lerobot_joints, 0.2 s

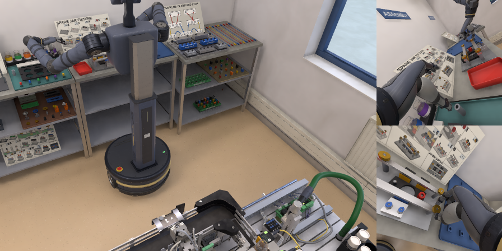R joints 98 27 -121 125 -138 77 -63, 455 -80 88, 1 0 -100, 100 -10 1, 9, tips 10 30 125, 19 64 126, 6 45 69, -10 42 62, -22 41 56. L joints 39 39 -6 63 101 -92 -76, 582 329 143, 15 -48 -86, -25 83 -50, 96, tips 15 12 123, 21 -106 124, 4 -106 125, -13 -107 122, -28 -104 102. Torso joints 733. Base. Camera -1597 701 1247, 61 -45 -65, -53 -84 8
{"right_j1.pos": 97.6, "right_j2.pos": 27.4, "right_j3.pos": -120.8, "right_j4.pos": 125.3, "right_j5.pos": -137.8, "right_j6.pos": 77.4, "right_j7.pos": -63.0, "right_grip.pos": 10, "right_thumb_x.pos": 10.1, "right_thumb_y.pos": 30.3, "right_thumb_z.pos": 125.2, "right_index_x.pos": 19.4, "right_index_y.pos": 64.1, "right_index_z.pos": 125.9, "right_middle_x.pos": 6.5, "right_middle_y.pos": 44.7, "right_middle_z.pos": 69.0, "right_ring_x.pos": -9.8, "right_ring_y.pos": 42.2, "right_ring_z.pos": 61.8, "right_little_x.pos": -21.7, "right_little_y.pos": 41.5, "right_little_z.pos": 55.9, "left_j1.pos": 38.5, "left_j2.pos": 39.1, "left_j3.pos": -5.5, "left_j4.pos": 62.7, "left_j5.pos": 101.5, "left_j6.pos": -91.7, "left_j7.pos": -76.3, "left_grip.pos": 100, "left_thumb_x.pos": 15.0, "left_thumb_y.pos": 12.0, "left_thumb_z.pos": 123.1, "left_index_x.pos": 21.1, "left_index_y.pos": -105.7, "left_index_z.pos": 124.2, "left_middle_x.pos": 4.0, "left_middle_y.pos": -106.2, "left_middle_z.pos": 125.3, "left_ring_x.pos": -12.5, "left_ring_y.pos": -106.9, "left_ring_z.pos": 121.5, "left_little_x.pos": -28.1, "left_little_y.pos": -104.4, "left_little_z.pos": 102.2, "t1.pos": 732.5, "forward.pos": 0.0, "left.pos": 0.0, "turn_left.pos": 0.0}

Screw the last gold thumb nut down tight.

{"right_j1.pos": 97.6, "right_j2.pos": 27.3, "right_j3.pos": -120.8, "right_j4.pos": 125.2, "right_j5.pos": -137.7, "right_j6.pos": 77.5, "right_j7.pos": -63.0, "right_grip.pos": 0, "right_thumb_x.pos": 18.9, "right_thumb_y.pos": 40.0, "right_thumb_z.pos": 122.0, "right_index_x.pos": 17.0, "right_index_y.pos": 54.2, "right_index_z.pos": 123.4, "right_middle_x.pos": 6.5, "right_middle_y.pos": 44.7, "right_middle_z.pos": 68.2, "right_ring_x.pos": -9.8, "right_ring_y.pos": 42.2, "right_ring_z.pos": 61.9, "right_little_x.pos": -21.6, "right_little_y.pos": 41.5, "right_little_z.pos": 55.9, "left_j1.pos": 38.5, "left_j2.pos": 39.1, "left_j3.pos": -5.5, "left_j4.pos": 62.7, "left_j5.pos": 101.5, "left_j6.pos": -91.7, "left_j7.pos": -76.3, "left_grip.pos": 100, "left_thumb_x.pos": 15.0, "left_thumb_y.pos": 12.0, "left_thumb_z.pos": 123.1, "left_index_x.pos": 21.1, "left_index_y.pos": -105.7, "left_index_z.pos": 124.2, "left_middle_x.pos": 4.0, "left_middle_y.pos": -106.2, "left_middle_z.pos": 125.3, "left_ring_x.pos": -12.6, "left_ring_y.pos": -106.9, "left_ring_z.pos": 121.5, "left_little_x.pos": -28.2, "left_little_y.pos": -104.4, "left_little_z.pos": 102.2, "t1.pos": 732.5, "forward.pos": 0.0, "left.pos": 0.0, "turn_left.pos": 0.0}
